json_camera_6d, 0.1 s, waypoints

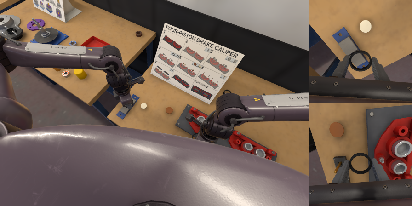R 202 164 595, 0 43 90, 54 -76 36, 50. L -135 -4 666, 1 43 90, 33 85 -41, 50. Base. Camera 697, 0 -43 -90
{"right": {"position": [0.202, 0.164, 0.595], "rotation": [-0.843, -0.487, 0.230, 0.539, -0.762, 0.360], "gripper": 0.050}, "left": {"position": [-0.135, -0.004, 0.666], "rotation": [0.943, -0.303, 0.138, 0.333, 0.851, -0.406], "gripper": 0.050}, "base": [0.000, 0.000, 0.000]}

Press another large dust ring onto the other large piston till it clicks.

{"right": {"position": [0.275, 0.178, 0.586], "rotation": [-0.841, -0.488, 0.233, 0.541, -0.760, 0.360], "gripper": 0.042}, "left": {"position": [-0.135, -0.004, 0.666], "rotation": [0.943, -0.302, 0.140, 0.333, 0.852, -0.405], "gripper": 0.042}, "base": [0.000, 0.000, 0.000]}
